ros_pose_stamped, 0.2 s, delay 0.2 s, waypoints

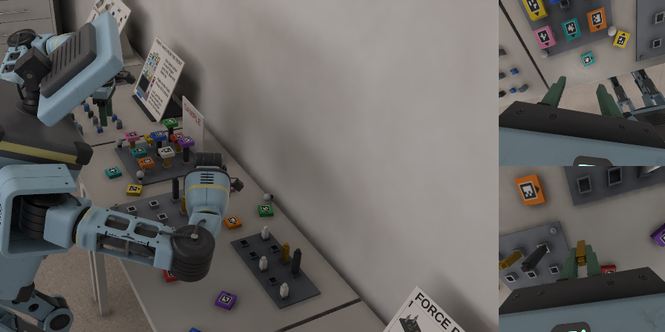R 488 -198 86, 1 -1 -100, -1 -100 1, 15. L 361 304 208, 0 0 -100, -50 -86 0, 58. Base. Camera -59 -1319 1114, 43 72 -55, 88 -48 6
right_pose: {position: {x: 0.4876, y: -0.1975, z: 0.0862}, orientation: {x: 1.000, y: -0.005, z: 0.005, w: 0.003}}
right_gripper: {position: 0.0152}
left_pose: {position: {x: 0.3613, y: 0.3044, z: 0.2080}, orientation: {x: 0.966, y: -0.260, z: 0.001, w: 0.002}}
left_gripper: {position: 0.0584}
base: {forward: 0.0000, left: 0.0000, turn_left: 0.000}

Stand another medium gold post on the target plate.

right_pose: {position: {x: 0.4319, y: -0.1485, z: 0.0845}, orientation: {x: 1.000, y: -0.002, z: 0.000, w: 0.001}}
right_gripper: {position: 0.0095}
left_pose: {position: {x: 0.3614, y: 0.3045, z: 0.2071}, orientation: {x: 0.965, y: -0.263, z: 0.000, w: 0.002}}
base: {forward: 0.0005, left: 0.0006, turn_left: -0.001}
